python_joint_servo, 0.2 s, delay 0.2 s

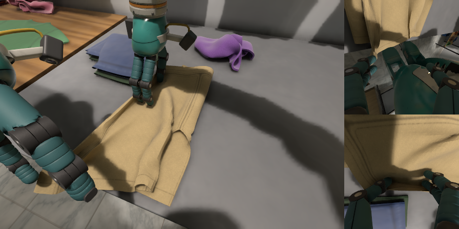R joints 91 -1 -86 54 87 -74 -107, 420 157 797, -3 1 -100, -100 0 3, 64, tips 0 -29 144, 12 54 146, -12 51 146. L joints 96 81 -122 142 -76 31 -41, 178 159 868, -31 -49 -82, 1 -86 51, 106, tips 0 62 146, 12 -61 147, -12 -61 147. Torso joints 479. Base. Head 20 52. Camera 178 25 1026, 58 21 -79, 34 -94 0
right.servo_j([1.591, -0.014, -1.508, 0.946, 1.526, -1.292, -1.859])
right.gripper.move(0.064)
right.move_thumb(0.000, -0.029, 0.144)
right.move_index(0.012, 0.054, 0.146)
right.move_middle(-0.012, 0.051, 0.146)
left.servo_j([1.668, 1.416, -2.135, 2.478, -1.329, 0.537, -0.719])
left.gripper.move(0.106)
left.move_thumb(0.000, 0.062, 0.146)
left.move_index(0.012, -0.061, 0.147)
left.move_middle(-0.012, -0.061, 0.147)
torso.move(0.479)
base.move(0.000, 0.000, 0.000)
head.move(0.349, 0.907)

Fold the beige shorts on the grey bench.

right.servo_j([1.586, -0.013, -1.528, 0.938, 1.494, -1.273, -1.851])
right.gripper.move(0.049)
right.move_thumb(0.000, -0.037, 0.145)
right.move_index(0.012, 0.037, 0.146)
right.move_middle(-0.012, 0.041, 0.146)
left.servo_j([1.674, 1.482, -2.139, 2.481, -1.351, 0.600, -0.852])
left.gripper.move(0.096)
left.move_thumb(0.000, 0.059, 0.145)
left.move_index(0.012, -0.056, 0.147)
left.move_middle(-0.012, -0.056, 0.146)
head.move(0.347, 0.907)
